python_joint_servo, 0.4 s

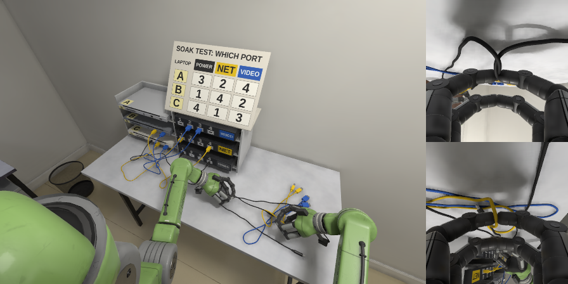R joints 2 -13 49 72 79 -117 -120, 512 -56 856, 16 62 -76, -97 25 0, 0, tips 18 -8 131, 18 7 131, -18 5 131, -18 -5 131. L joints 19 -6 41 64 90 -115 -133, 549 150 846, 29 -73 -61, 93 37 0, 0, tips 19 8 131, 18 -8 132, -18 -5 132, -18 6 132. Torso joints 686. Base. Head 25 41. Camera 109 36 1540, 68 32 -66, 42 -91 0
right.servo_j([0.040, -0.235, 0.856, 1.252, 1.373, -2.048, -2.098])
right.gripper.move(0.000)
right.move_thumb(0.018, -0.008, 0.131)
right.move_index(0.018, 0.007, 0.131)
right.move_middle(-0.018, 0.005, 0.131)
right.move_ring(-0.018, -0.005, 0.131)
left.servo_j([0.332, -0.098, 0.716, 1.115, 1.571, -1.999, -2.322])
left.gripper.move(0.000)
left.move_thumb(0.019, 0.008, 0.131)
left.move_index(0.018, -0.008, 0.132)
left.move_middle(-0.018, -0.005, 0.132)
left.move_ring(-0.018, 0.006, 0.132)
torso.move(0.686)
base.move(0.000, 0.000, 0.000)
head.move(0.434, 0.721)

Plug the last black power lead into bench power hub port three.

right.move_thumb(0.018, 0.006, 0.122)
right.move_index(0.018, -0.014, 0.117)
right.move_middle(-0.018, -0.015, 0.117)
right.move_ring(-0.018, 0.014, 0.117)
left.servo_j([0.364, -0.130, 0.765, 1.150, 1.590, -2.046, -2.264])
left.move_thumb(0.019, 0.001, 0.127)
left.move_index(0.018, 0.003, 0.125)
left.move_middle(-0.018, 0.007, 0.125)
left.move_ring(-0.018, -0.006, 0.125)
head.move(0.433, 0.722)
